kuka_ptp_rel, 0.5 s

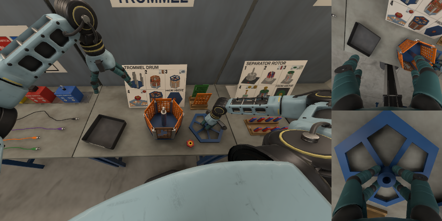R joints 56 81 -100 108 68 -51 -67, 333 -391 30, 0 0 -100, -21 98 0, 23, tips 19 -20 131, 19 19 131, -19 19 131, -19 -20 131. L joints 91 19 -73 78 -93 108 -31, 515 67 377, 0 0 -100, 0 -100 0, 112, tips 19 66 131, 19 -66 131, -19 -66 131, -19 66 131. Torso joints 826. Base. Camera 121 -25 693, 52 -18 -83, -33 -94 0

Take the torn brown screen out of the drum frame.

R: PTP_REL {A1 1.21, A2 2.43, A3 1.22, A4 2.94, A5 0.89, A6 -2.38, A7 -0.49}
R: GRIP(35.5)
R: SET_thumb({thumb_x -0.1, thumb_y 0.2, thumb_z 0.0})
R: SET_index({index_x 0.0, index_y -0.1, index_z 0.1})
R: SET_middle({middle_x 0.0, middle_y 0.0, middle_z 0.1})
R: SET_ring({ring_x 0.0, ring_y 1.1, ring_z 0.1})
